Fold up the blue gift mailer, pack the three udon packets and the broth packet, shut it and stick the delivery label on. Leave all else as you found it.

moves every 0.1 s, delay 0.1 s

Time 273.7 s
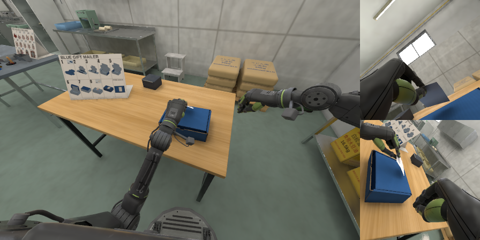C545 R562583348483596524433471569000t514549622i522552625m504550624r487551622l472553609e630542255 L507591365532547582483588456000t516460624i517449625m506455563r490457555l478458551e452627260 E506546

R450504526493484494500 L497517494e494502489
R451504526494484494500 L493516492
R451506524494484494500 L492516492
R450510522495486495500e453503547 L492515493
R450515519496491497500e455504538 L493514495
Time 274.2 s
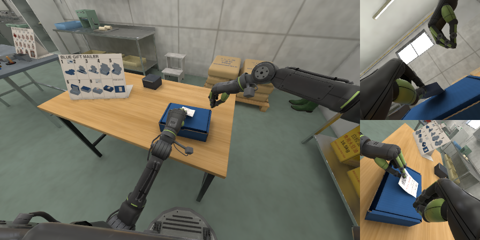C545 R537587361490599506413488548000t514549622i522552625m504550624r487551622l472553609e611539286 L506601361533547582483588457000t516460624i517449625m506455563r490457555l478458551e450628252 E506546

R452520516e460506529 L495512497
R457521512 L497508498
R465518509501500500500
R476512506
R489506503 L500499499
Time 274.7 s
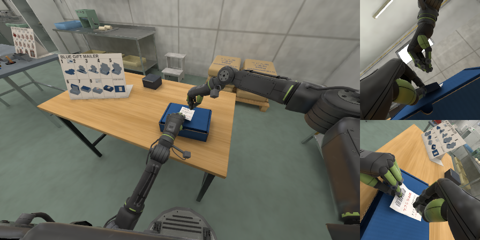C545 R515597369492600503410492543000t514549622i522552625m504550624r487551622l472553609e590542301 L505605360533547582483588456000t516460624i517449625m506455563r490457555l478458551e449629248 E506546

hold
hold
hold
hold
hold
R500498499
